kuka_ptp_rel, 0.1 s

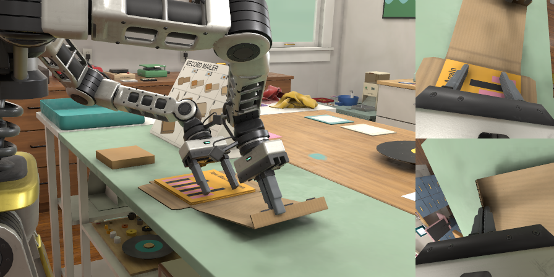R joints 87 8 -125 77 -104 84 62, 477 -150 55, 13 -55 -82, -19 80 -57, 2. L joints 34 39 -57 89 84 -49 -52, 455 83 26, 16 -69 -71, -97 -23 0, 70. Torso joints 467. Base. Camera 37 -927 402, 35 91 -23, 94 -35 2

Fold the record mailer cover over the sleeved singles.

R: PTP_REL {A1 2.31, A2 1.22, A3 1.94, A4 2.51, A5 1.79, A6 0.98, A7 -0.31}
R: GRIP(0.3)
L: PTP_REL {A1 0.01, A2 -0.02, A3 0.01, A4 -0.06, A5 0.03, A6 -0.01, A7 -0.05}
L: GRIP(70.3)
